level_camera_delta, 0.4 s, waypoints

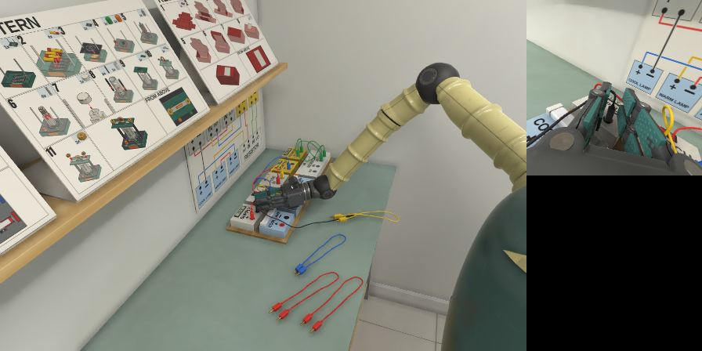R -53 744 1089, -99 13 -11, -11 0 99, 22. Base. Camera 1647, -3 51 86, 100 6 0

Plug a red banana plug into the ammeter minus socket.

R537486504500499496500 B500500500
